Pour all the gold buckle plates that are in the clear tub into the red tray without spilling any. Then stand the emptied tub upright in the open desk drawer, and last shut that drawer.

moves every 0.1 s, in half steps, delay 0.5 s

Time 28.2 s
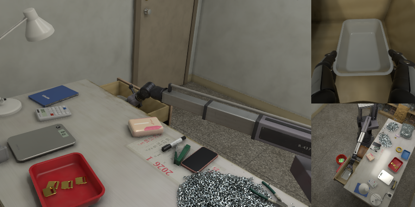C527 R472691616449569551570500571124t518429648i518569647m482572647r482425646e525649572

R499422551529500527500
R503442584522500521500
R508460611514500514500
R512480628
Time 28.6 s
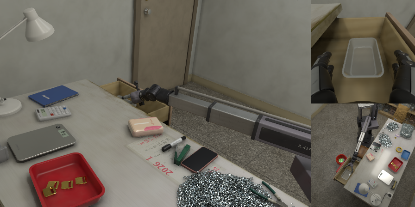C527 R473677616437547562571500571126t518417642i518582642m482583642r482416641e533649564

R515494628
R520496625502500501500
R527496620
R533504607498498499500
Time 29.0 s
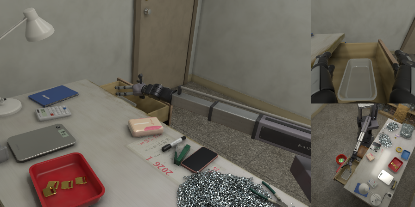C527 R473662626431522569570500571126t518417642i518582642m482583642r482417642e537649570

R539508599497498497500
R542512593495496496500
R547520593494494492500
R540544573486488483500
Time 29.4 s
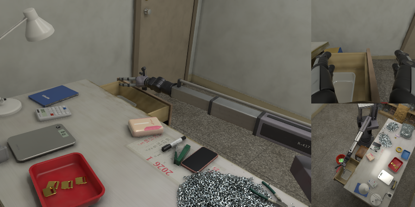C527 R476659652430517569570500571126t518417642i518582642m482583642r482417642e538649594

R530564549479482475500
R518574528476476469500
R508572512476474469500
R502568504479474469500
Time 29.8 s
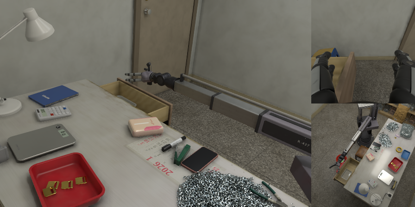C527 R484661673429520568569500572126t518417642i518582642m482583642r482417642e545649614

R495558496482474472500
R494542495487480478500
R493528496492486485500
hold
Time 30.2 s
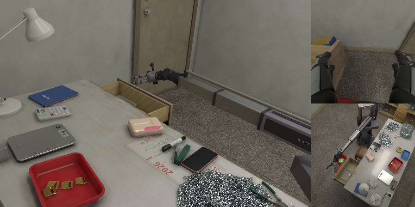C527 R490673685426539555560500580126t518417642i518582642m482583642r482417642e552649632

R499504502
R500502497498498499500
hold
R498500499500500500500
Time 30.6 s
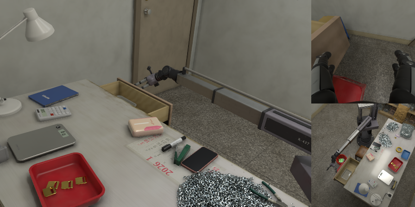C527 R490685684428559537545500589126t518417642i518582642m482583642r482417642e550649642

hold
R494500495
R489500488
R481500479
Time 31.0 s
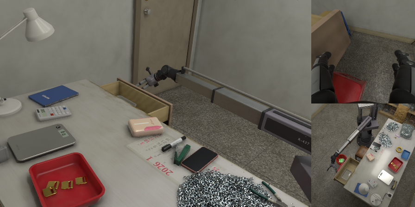C527 R489687684429562533542500591126t518417642i518582642m482583642r482417642e549649644

R472500471
R460500461
R443502447
R432502438t501492496
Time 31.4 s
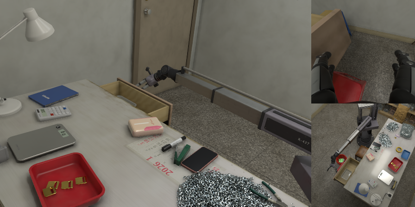C527 R489687683429562533542500591126t518417642i518582642m482583642r482417642e548649644

R428502434t501490495
R428502434t501489495
R429500432t501488495
R431500433t501488494
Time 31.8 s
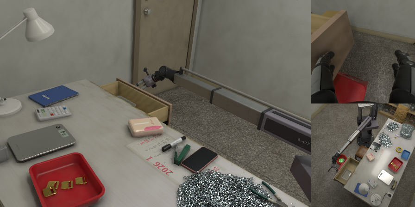C527 R484686678428561533542500591126t518424645i518582642m482583642r482417642e544649639

R428500434t501488494
R425500431t501487493
R443500447t502487493
R471500470t502487493
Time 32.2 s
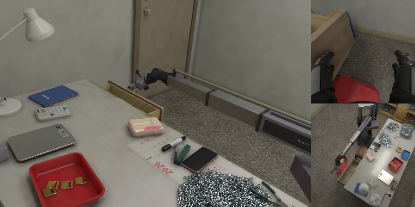C527 R471686666428562533542500591126t518423644i518582642m482583642r482417642e533649628

hold
hold
R467498464
R438498434499498502500
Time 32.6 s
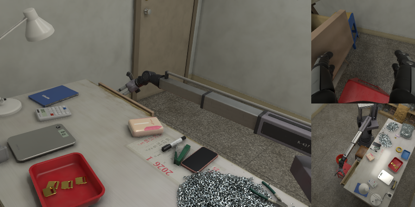C527 R458687653429562533542500591126t518421643i518582642m482583642r482417642e521649616

R433500430
R456498453
R475498471t500490494
R478500473
